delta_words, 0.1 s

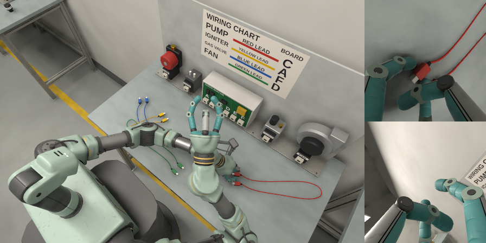R 53 522 389, 5 -56 83, 4 83 56, 36, tips 0 28 102, 21 13 147, -21 13 147. L 223 1013 338, 62 78 -8, 77 -63 -10, 36, tips 0 -29 102, 22 -12 147, -22 -12 146. Base. Camera 1896, -3 85 52, 100 3 0

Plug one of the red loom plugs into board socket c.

R left 1 close 1t500500499i500500500m500500500 L right 1 down 2 tipaway 0 close 1t500500499i500500500m500500500 B500500500
